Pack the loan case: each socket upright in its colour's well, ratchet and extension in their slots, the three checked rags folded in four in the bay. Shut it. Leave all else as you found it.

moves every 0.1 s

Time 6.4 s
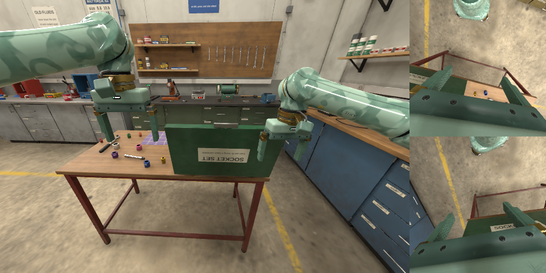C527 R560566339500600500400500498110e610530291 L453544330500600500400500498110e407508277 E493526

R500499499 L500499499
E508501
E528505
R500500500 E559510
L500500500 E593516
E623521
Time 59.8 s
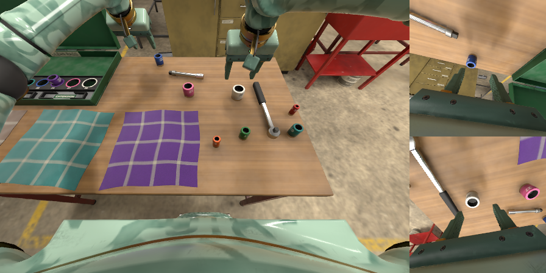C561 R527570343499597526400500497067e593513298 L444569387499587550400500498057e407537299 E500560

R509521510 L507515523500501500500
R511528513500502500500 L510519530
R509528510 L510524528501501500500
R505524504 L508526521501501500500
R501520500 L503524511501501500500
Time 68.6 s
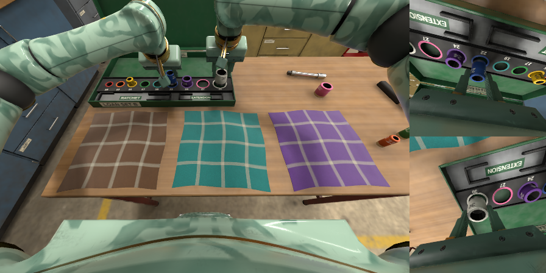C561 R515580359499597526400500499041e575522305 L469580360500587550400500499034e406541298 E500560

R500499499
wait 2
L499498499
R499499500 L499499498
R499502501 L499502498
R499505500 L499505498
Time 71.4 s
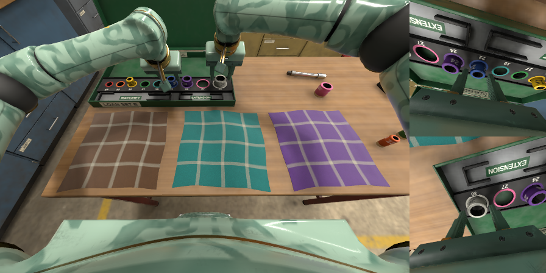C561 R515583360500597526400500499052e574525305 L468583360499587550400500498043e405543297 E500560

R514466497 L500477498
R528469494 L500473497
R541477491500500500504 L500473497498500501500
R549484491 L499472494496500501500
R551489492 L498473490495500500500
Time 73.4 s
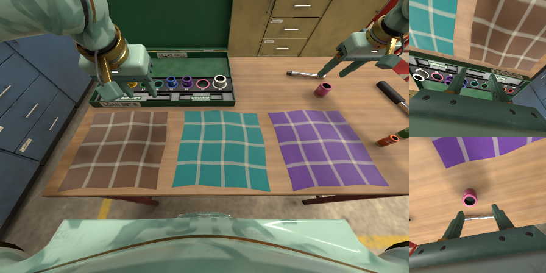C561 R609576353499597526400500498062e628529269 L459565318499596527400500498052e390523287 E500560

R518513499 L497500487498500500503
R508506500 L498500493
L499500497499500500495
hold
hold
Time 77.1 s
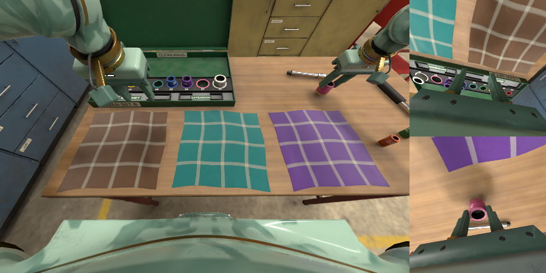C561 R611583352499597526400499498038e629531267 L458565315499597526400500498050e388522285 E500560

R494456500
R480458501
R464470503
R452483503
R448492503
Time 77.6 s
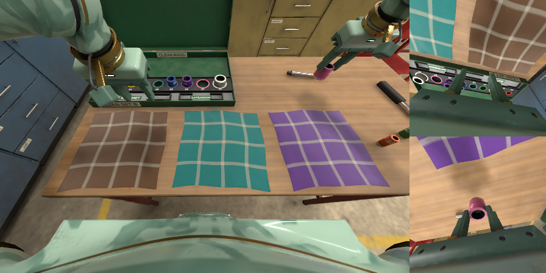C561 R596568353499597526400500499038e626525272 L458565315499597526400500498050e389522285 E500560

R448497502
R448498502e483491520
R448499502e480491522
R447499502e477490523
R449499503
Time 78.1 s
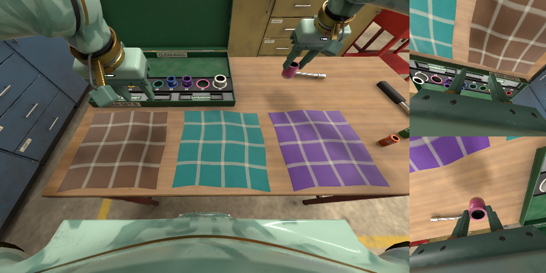C561 R569568354499597526400500499038e616521283 L458565315499597526400500498050e389522286 E500560

R449498503
R449499504
R448500505
R448499504
R447498503
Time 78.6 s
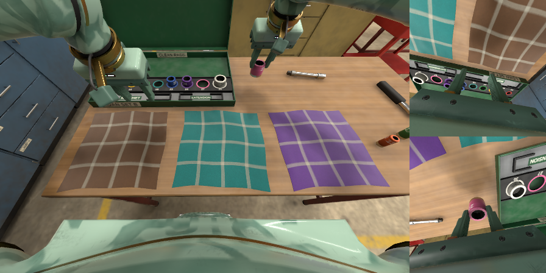C561 R542569357499597525400500499038e600518295 L458565315499597526400500498050e389522285 E500560

R447497502
R446497502
R446497502
R446498502
R447499502
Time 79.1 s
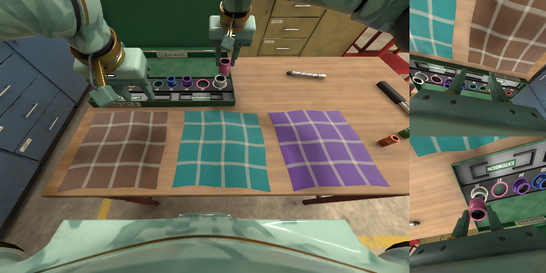C561 R514568358499597525400500499038e577516303 L458565315499597526400500498050e389522286 E500560

R449501503
R459511503501500500500
R473520503
R488519502
R497512500
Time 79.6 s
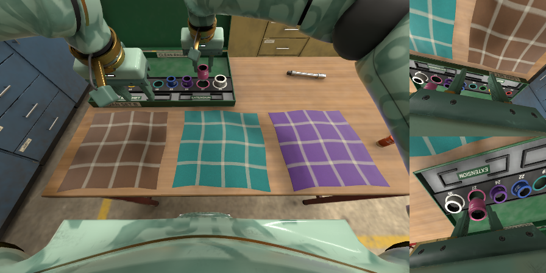C561 R498576359500597526400500499038e559520306 L458565315499597526400500498050e389522285 E500560

hold
hold
R501499499
hold
hold
R499500499
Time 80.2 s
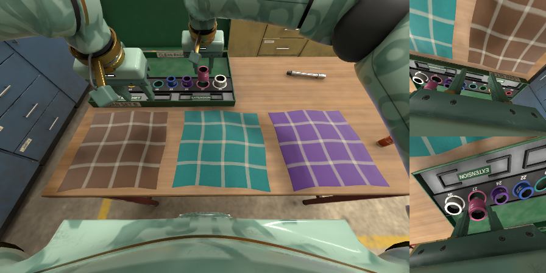C561 R499577359499597526400500499038e560521306 L458565315499597526400500498050e389522285 E500560

R499502499
R499506498
R500509497
R500509498
R501508499 L500499499
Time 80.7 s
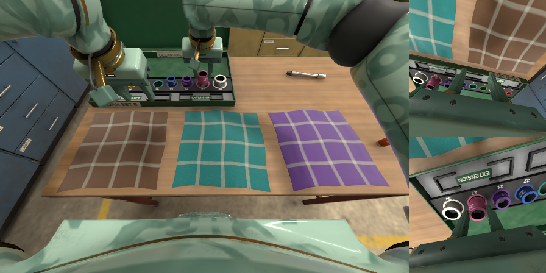C561 R498581359499597526400500499038e560523306 L458565315499597526400500498050e389522285 E500560

R500507499
R500507499
R500507499
R501506500
R501504500
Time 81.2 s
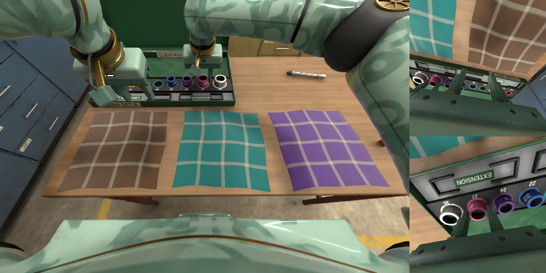C561 R498585359499597526400500499038e560525307 L458565315499597526400500498050e389522285 E500560

R501502500
hold
hold
hold
R500499499500500500515
R500499499500500500511
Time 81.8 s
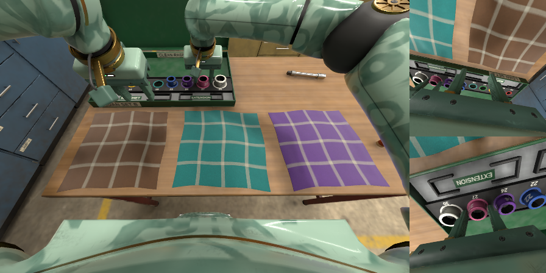C561 R499586359499597526400500499052e560526307 L458565315499597526400500498050e389522285 E500560

hold
hold
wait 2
R500496499 L502499499
R500489499 L505500498
R502478498 L510501496
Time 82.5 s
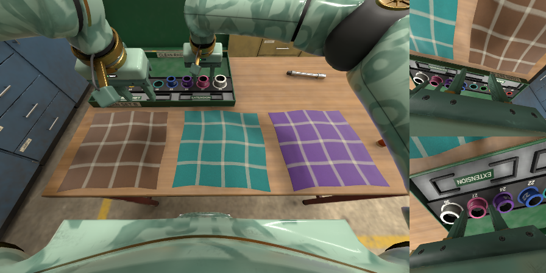C561 R499583359499597526400500499049e560525307 L460565315499597526400500498050e389522286 E500560

R507468495 L516501494
R517466489 L522501493
R531472483 L524500492
R541480479 L525501492500500500503
R544486476 L524502492
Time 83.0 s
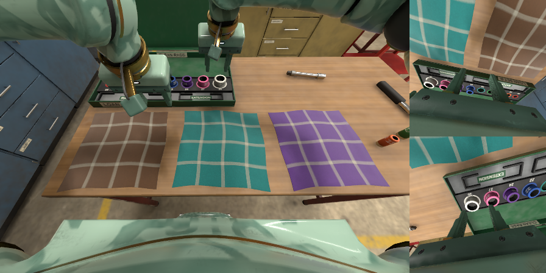C561 R512569352499596527400499498049e574516304 L471566312499597526400499498053e398518292 E500560

R543491474499500499504 L523502493500500500495
R542496471 L523502492
R541499470 L524502492e522500512
R540500470 L524503493e523501511
R540500470499500500503 L524503493
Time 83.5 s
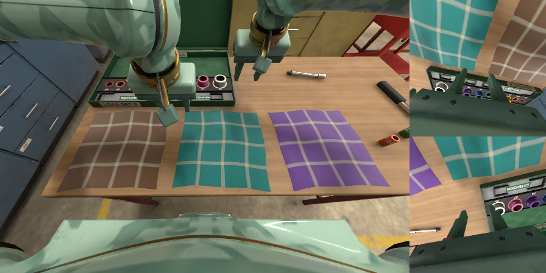C561 R533567337499596527400500498053e597513295 L483568308499597526400499498048e410516298 E500560

R539501467 L524501492
R539503465 L524501491500500499503
R538502467 L523502491
R537502469 L522502492500501500495
R537502469 L522501493
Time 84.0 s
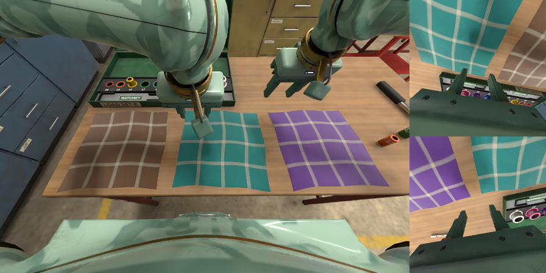C561 R553569321499596526400499498052e618515279 L495569304499597526400499498046e423514302 E500560

R533502474499500499504 L519501495
R525501482 L513500497e513502503
R514501491 L507499498500500499500
R505500497500500499497
hold
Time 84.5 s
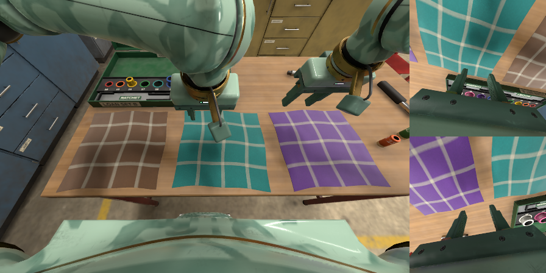C561 R562569315500596526400500498053e627518268 L500569303499597526400500498046e429513303 E500560

R500500499500500500500
hold
hold
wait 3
L500500500 B500498500
B500493500
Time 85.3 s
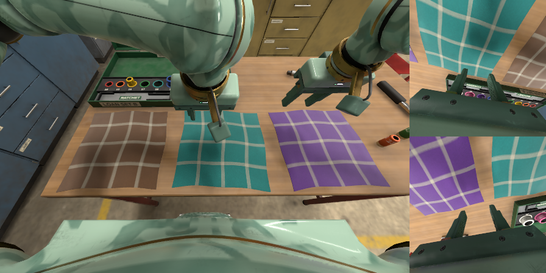C561 R562569315500597526400500498053e627518269 L500569303500597526400500498046e430513303 E500560

B499487500
B499481500
R501499499 B499475501
B498470501
B498465501
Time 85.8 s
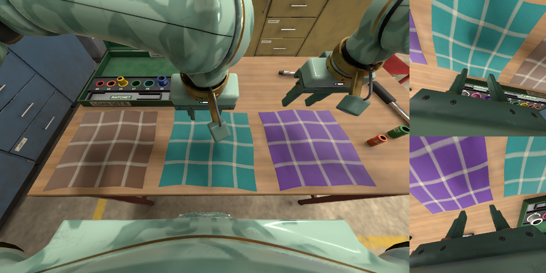C561 R562569315500597526400500498053e627518268 L500569303500597526400500498046e430513303 E500560

B498461501
B498456501
B497452501
B497448501
B497445501
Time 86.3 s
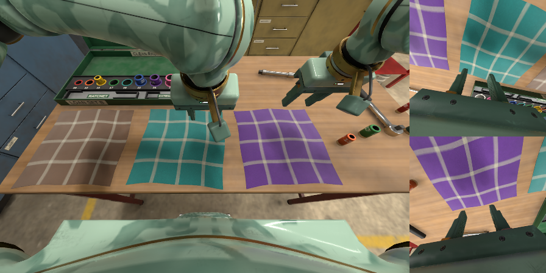C561 R562569315500597526400500498053e627518269 L500569303500597526400500498046e429513303 E500560

B497443501
B497441501
B497439501
B497438501
B497438501
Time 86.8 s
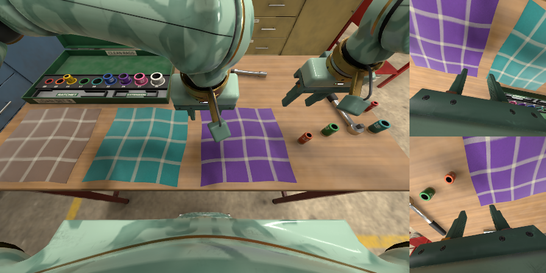C561 R562569315500597526400500498053e627518269 L500569303500597526400500498046e429513303 E500560

B497438502
B496438501
B496439501
B497442501
B497444501
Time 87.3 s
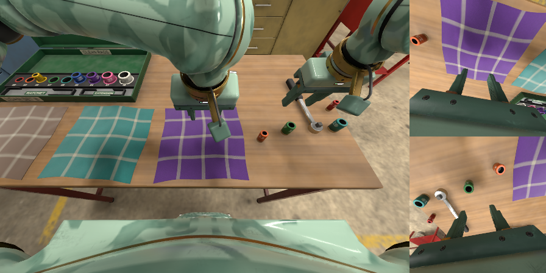C561 R562569315499597526400500498053e626518269 L500569303499597526400500498046e429513303 E500560

B497446501
B497449501
B498453501
B498457501
B498462501
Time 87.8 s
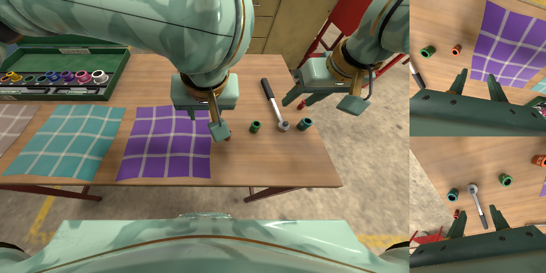C561 R562569315499597526400500498053e627518268 L500569303499597526400500498046e429513303 E500560

B498466501
B499471500
B499477500
B499482501
B499488501
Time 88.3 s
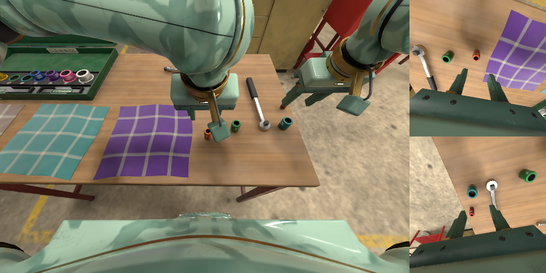C561 R562569315499597526400500498053e626518268 L500569303499597526400500498046e429513303 E500560

B500494500
hold
hold
hold
hold
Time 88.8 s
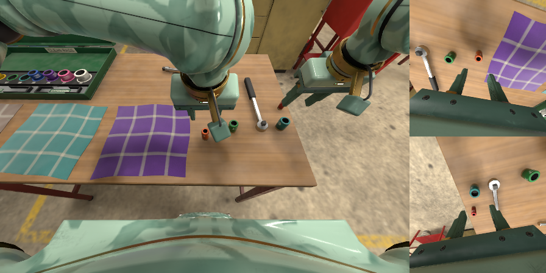C561 R562569315500597526400500498053e627518269 L500569303500597526400500498046e429513303 E500560

R500505498 L500505499
R499511496 L500512499500501500500
R499521495500501500500 L501522499
R500528494500502500500 L501528499500501500500
R501528495 L500528499500501500500
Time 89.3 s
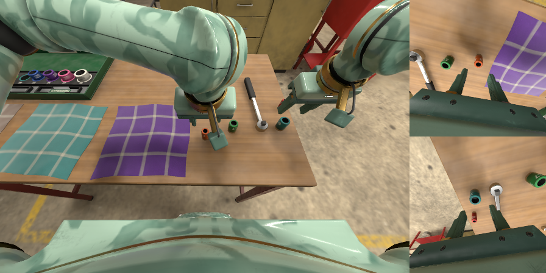C561 R562577313500597526400500500053e627522269 L500577303500597526400500499046e430519304 E500560

R500524497 L500523500e501520503
R500519498 L499518500e501518502
R500516499 L499515500e499516502
R500511499 L499511500
R499506500 L499507500
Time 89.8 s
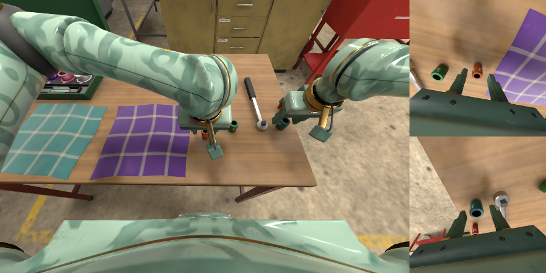C561 R562587312500597526400500500053e628526269 L500586303500597526400500500046e430527305 E500560

R499502500 L499503500
hold
hold
R500499499500500500460 L500499500500500500460
R500499499500500500460 L500499500500500500460
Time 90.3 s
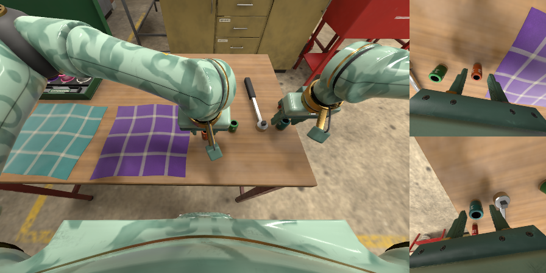C561 R562587312500597526400500500039e627527270 L500587303500597526400500500045e430528305 E500560

R500499499500500500461 L500499499500500500460
L500500499500500500480
hold
hold
R500500500
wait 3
R500493500 L500494500
R500483500 L500485500
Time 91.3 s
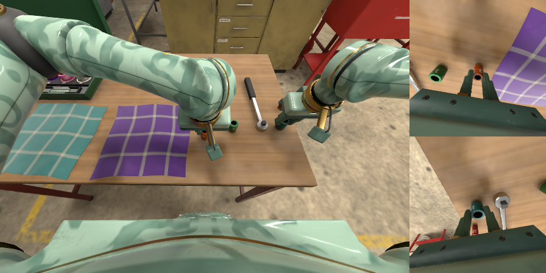C561 R562586312500597526400500500030e627526269 L500587303500597526400500500021e430527305 E500560

R500469500 L500469501
R498459501 L498458503
R486462510 L490461513e485479494
R472471520 L480473524
R461486530 L471487534
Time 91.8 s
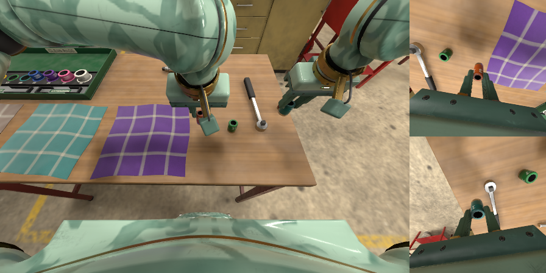C561 R556570317500597526400500500030e622517275 L496570309500597525400500500021e424517303 E500560

R457495534 L468496538
R457501533 L467499538
R458501532501500501500 L466498538
R459500532 L464498539e474517492
R459499532 L464499541
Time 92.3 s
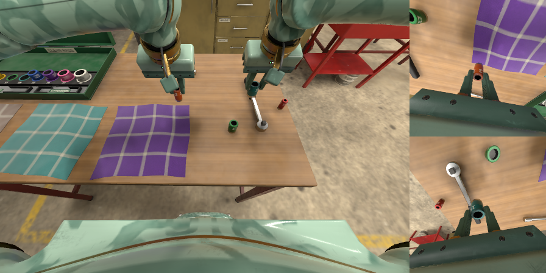C561 R535570333500597525400500500030e601513293 L479569329500597525400500500021e408524299 E500560

R459500531 L465501540
R459500531 L466501539
R458501532 L466501538
R457501533 L466500538
R458501531 L467500538
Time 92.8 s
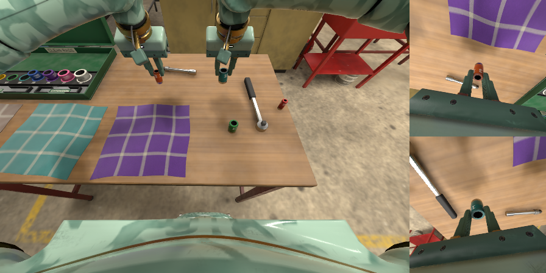C561 R513570350500597525400500500030e577515303 L460570349500597525400500500021e401531296 E500560

R462500528 L470499536
R471499521 L478499528
R482498514 L487498517
R492498507 L495498507
hold
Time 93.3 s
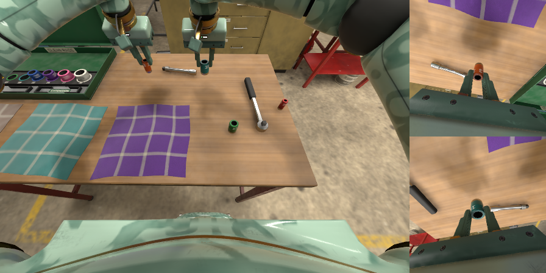C561 R500570360500597525400500500030e560518305 L450570362500597525400500500021e402533296 E500560

L501499500501501500500
hold
hold
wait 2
R501499500
hold
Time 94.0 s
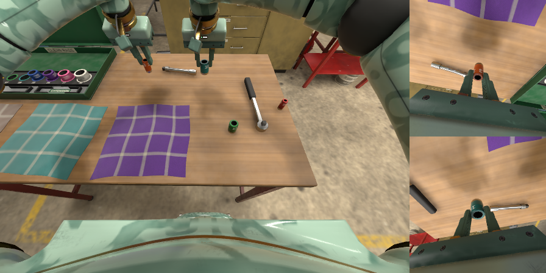C561 R500570360500597526400500500030e560518305 L450570362500597526400500501021e401533296 E500560

hold
hold
B500501500
B500505500
L500498499 B500510500
B501516500
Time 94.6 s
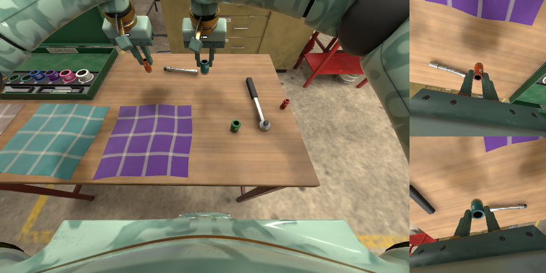C561 R500570360500597526400500500030e560518305 L450570362500597526400500501021e402533296 E500560

L499499499 B501522500
R500499499 B501528500
B501533500
B502539500
B502543500
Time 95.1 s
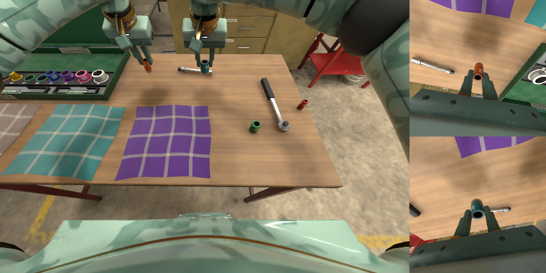C561 R500570360500597526400500500030e562518305 L450570362500597526400500501021e403533296 E500560

B502548499
B502552499
B502556500
B502559500
B502563500
